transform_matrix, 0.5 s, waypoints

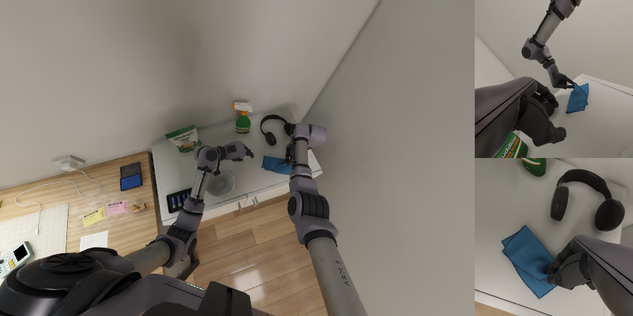R 557 -154 94, -62 -10 -78, 71 36 -60, 0, tips 13 41 125, 21 51 126, 5 45 63, -12 43 56, -28 40 51. L 500 59 143, 26 -39 -88, -48 74 -47, 25, tips 15 -19 125, 23 -74 126, 5 -44 74, -11 -40 66, -27 -37 60. Base. Camera 214 16 870, 35 11 -93, 29 -96 0
right matrix: -0.340 0.711 -0.616 0.557 0.928 0.360 -0.097 -0.154 0.153 -0.604 -0.782 0.094; gripper: 0.000; thumb: 0.013 0.041 0.125; index: 0.021 0.051 0.126; middle: 0.005 0.045 0.063; ring: -0.012 0.043 0.056; little: -0.028 0.040 0.051
left matrix: -0.838 -0.482 0.256 0.500 -0.546 0.742 -0.389 0.059 -0.003 -0.466 -0.885 0.143; gripper: 0.025; thumb: 0.015 -0.019 0.125; index: 0.023 -0.074 0.126; middle: 0.005 -0.044 0.074; ring: -0.011 -0.040 0.066; little: -0.027 -0.037 0.060
base: 0.000 0.000 0.000

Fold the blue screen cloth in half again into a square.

right matrix: -0.382 0.794 -0.473 0.558 0.915 0.396 -0.076 -0.153 0.127 -0.462 -0.878 0.081; thumb: 0.016 0.054 0.121; index: 0.020 0.038 0.121; ring: -0.012 0.043 0.055
left matrix: -0.838 -0.482 0.256 0.499 -0.546 0.742 -0.389 0.059 -0.002 -0.466 -0.885 0.143; thumb: 0.015 -0.020 0.125
